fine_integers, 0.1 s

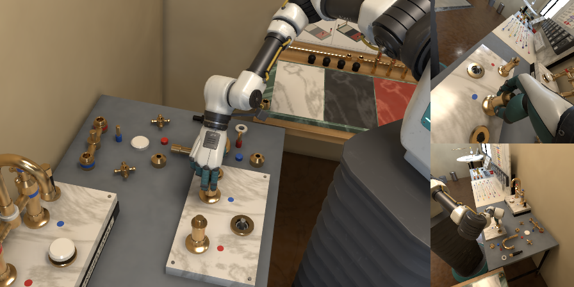R 289 -346 88, 0 0 -100, 66 75 0, 22, tips 15 28 124, 24 64 126, 6 64 125, -10 43 56, -22 42 51. Base. Camera 701 304 938, -39 -62 -69, -88 46 8
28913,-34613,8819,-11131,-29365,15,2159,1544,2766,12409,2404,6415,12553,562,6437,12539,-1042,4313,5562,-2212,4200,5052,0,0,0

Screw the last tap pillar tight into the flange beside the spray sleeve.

28912,-34669,8789,-14267,-27960,-8,697,1701,4800,11724,2175,5095,12130,543,5349,12110,-1065,4340,5555,-2170,4199,5040,-5,-19,1
